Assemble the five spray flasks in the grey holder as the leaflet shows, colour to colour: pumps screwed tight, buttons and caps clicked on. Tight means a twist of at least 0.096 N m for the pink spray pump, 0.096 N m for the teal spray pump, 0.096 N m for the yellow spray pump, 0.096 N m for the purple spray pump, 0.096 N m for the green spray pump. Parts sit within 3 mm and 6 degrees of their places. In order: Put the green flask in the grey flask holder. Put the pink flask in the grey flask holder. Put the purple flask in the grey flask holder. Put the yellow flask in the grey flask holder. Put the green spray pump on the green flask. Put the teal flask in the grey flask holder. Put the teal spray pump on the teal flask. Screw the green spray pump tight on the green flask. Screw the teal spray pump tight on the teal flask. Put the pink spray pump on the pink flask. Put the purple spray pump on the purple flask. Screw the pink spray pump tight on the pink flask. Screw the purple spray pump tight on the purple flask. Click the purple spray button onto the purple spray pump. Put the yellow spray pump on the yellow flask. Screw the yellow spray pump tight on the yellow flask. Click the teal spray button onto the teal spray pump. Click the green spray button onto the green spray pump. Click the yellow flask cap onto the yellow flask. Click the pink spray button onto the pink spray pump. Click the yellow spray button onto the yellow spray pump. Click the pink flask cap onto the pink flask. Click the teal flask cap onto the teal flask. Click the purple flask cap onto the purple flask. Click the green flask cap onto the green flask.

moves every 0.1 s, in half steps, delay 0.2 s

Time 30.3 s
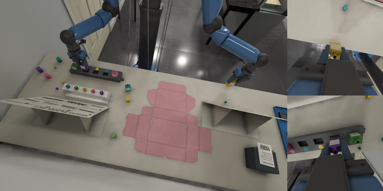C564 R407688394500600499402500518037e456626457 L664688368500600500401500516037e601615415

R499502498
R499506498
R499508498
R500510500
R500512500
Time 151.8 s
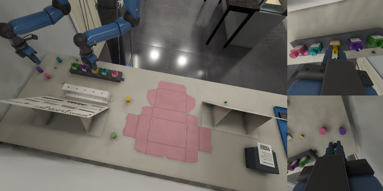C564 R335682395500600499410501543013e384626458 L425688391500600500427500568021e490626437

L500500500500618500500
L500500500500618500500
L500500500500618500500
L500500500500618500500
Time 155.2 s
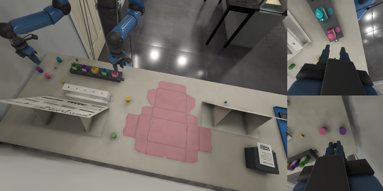C564 R335682395500600499410501543013e384626458 L473677382498600500566501575036e497624457

L628528476499410498500
L629530478499410498500
L629528478500410496500
L629528478501410497500
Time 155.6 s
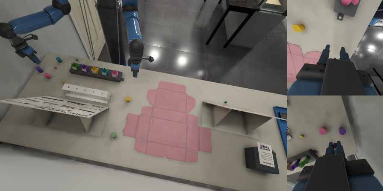C564 R335682395501600499410501543013e384626458 L503684376498600500496500600036e485625454

L629528478501410497500
L629528478501410497500
L626526477501412497500
L621526479501416497500
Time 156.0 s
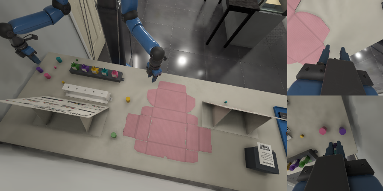C564 R335682395501600499410501543013e384626458 L531690371499600500434499575036e488626438

L605522483501426497500
L585516487499440498500
L558510490499460498500
L532506494499476498500
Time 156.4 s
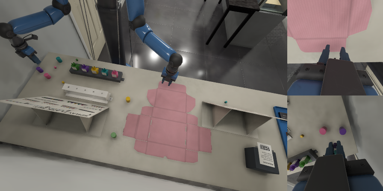C564 R335682395500600499410501543013e384626458 L554695367499600500404499529036e500625425

L514502497
L504500500
hold
hold
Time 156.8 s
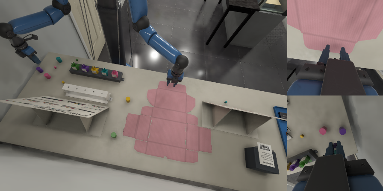C564 R335682395500600499410501543013e384626458 L558696366500600500402500519036e503624423

hold
hold
L501500497
hold
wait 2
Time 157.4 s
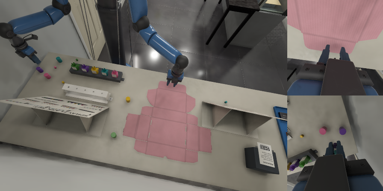C564 R335682395500600499410501543013e384626458 L558696366500600500402500519036e503624423

L500500500500498500500 B500502500
B500507500
B500514500
R504496500501500502500 B500522500
R506496500 B500529500
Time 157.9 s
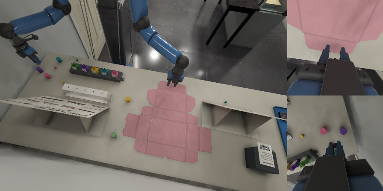C564 R337682394501600499410501543013e387626457 L561696365501600500402501518036e506624422

L506504500 B500535500
B499540501
B499545501
B500549500
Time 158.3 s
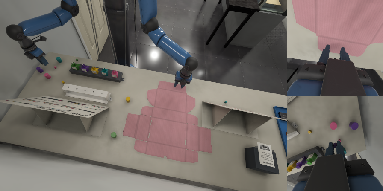C564 R352682392500600500410500543013e401626455 L576696363500600500402500518036e521624419

B500551500
B500554500
B500555500
B500555500
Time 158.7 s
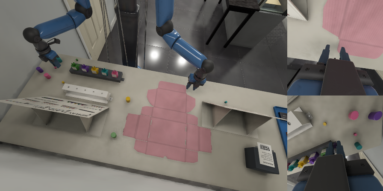C564 R374682387500600500410500543013e424626451 L598696359500600500402500518036e543624415

B500554500
B500552500
B500549500
B500545500
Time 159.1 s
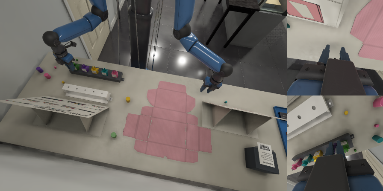C564 R398682383500600500410500543013e447626446 L622697354500600500402500518036e566624411

B500541500
B500535501
B500529500
B500522500
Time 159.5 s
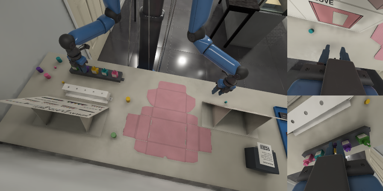C564 R416682379500600500410500543013e465626442 L640697351500600500402500518036e584624407

B499515500
B500507500
hold
hold
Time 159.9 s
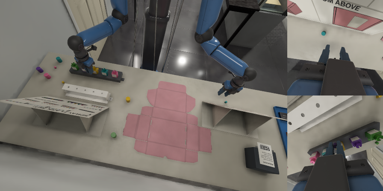C564 R423682378500600500410500543013e472626441 L647697349500600500402500518036e591624406

hold
hold
hold
hold
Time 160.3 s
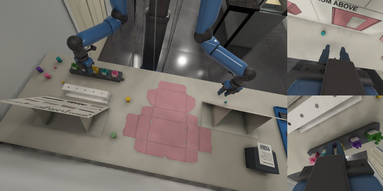C564 R422682378500600500410500543013e472626441 L646696349500600500402500518036e591624406

hold
hold
R495500504 L499498498
R483496517 L511498489
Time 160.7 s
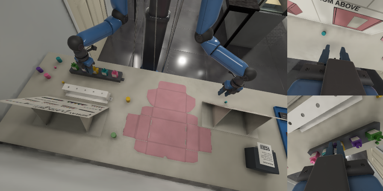C564 R423682378500600500410500543013e472626441 L646696349500600500402500518036e591624406

R468490534 L524498478
R450486554 L538498466
R437484565 L544498459
R446494555 L536498467
